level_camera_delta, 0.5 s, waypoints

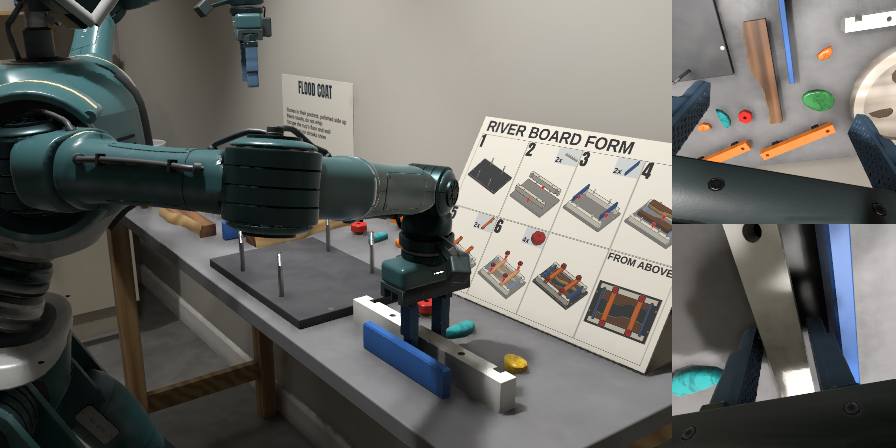R 108 431 866, 0 100 0, -84 0 -54, 36. L -171 135 1432, 0 100 0, -20 0 98, 110. Base. Camera 456, -1 29 96, 100 2 0

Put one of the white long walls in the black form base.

R500500500500499500464
